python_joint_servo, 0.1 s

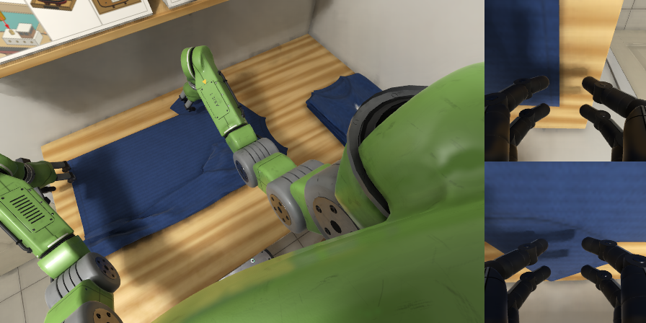R joints 0 24 18 69 145 108 56, 677 -194 857, 38 0 -93, 0 100 0, 37, tips 18 -26 147, 18 26 147, -18 26 147, -18 -26 147. L joints 14 15 18 83 147 117 38, 614 311 857, 38 -1 -93, 0 100 -1, 36, tips 19 26 147, 18 -26 147, -18 -26 147, -18 26 147. Torso joints 682. Base. Camera 82 -31 1510, 40 -24 -88, -51 -86 0
right.servo_j([-0.004, 0.420, 0.307, 1.211, 2.537, 1.887, 0.975])
right.gripper.move(0.037)
right.move_thumb(0.018, -0.026, 0.147)
right.move_index(0.018, 0.026, 0.147)
right.move_middle(-0.018, 0.026, 0.147)
right.move_ring(-0.018, -0.026, 0.147)
left.servo_j([0.252, 0.262, 0.318, 1.451, 2.560, 2.036, 0.662])
left.gripper.move(0.036)
left.move_thumb(0.019, 0.026, 0.147)
left.move_index(0.018, -0.026, 0.147)
left.move_middle(-0.018, -0.026, 0.147)
left.move_ring(-0.018, 0.026, 0.147)
torso.move(0.682)
base.move(0.000, 0.000, 0.000)

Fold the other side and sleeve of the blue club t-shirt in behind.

right.servo_j([-0.005, 0.410, 0.314, 1.223, 2.532, 1.897, 0.969])
right.move_thumb(0.018, -0.027, 0.147)
right.move_index(0.018, 0.027, 0.147)
right.move_middle(-0.018, 0.027, 0.147)
left.servo_j([0.253, 0.254, 0.323, 1.462, 2.556, 2.044, 0.656])
base.move(0.038, -0.009, -0.015)
